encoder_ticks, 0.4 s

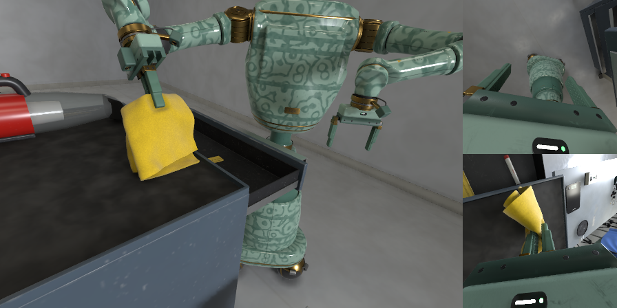R joints 66 56 -43 80 116 -95 89, 583 -373 1095, 38 39 -84, 59 59 54, 9. L joints 93 40 -108 123 104 -89 111, 360 150 954, 0 0 -100, 0 -100 0, 110. Torso joints 382. Camera 1074 -196 1241, -89 -2 -45, -6 100 8
2804,2691,1554,2954,3364,962,3055,9,3106,2508,817,3450,3228,1038,3309,110,382

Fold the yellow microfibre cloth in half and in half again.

2979,2562,1439,2896,3386,772,3255,5,3106,2508,818,3451,3228,1039,3310,110,382
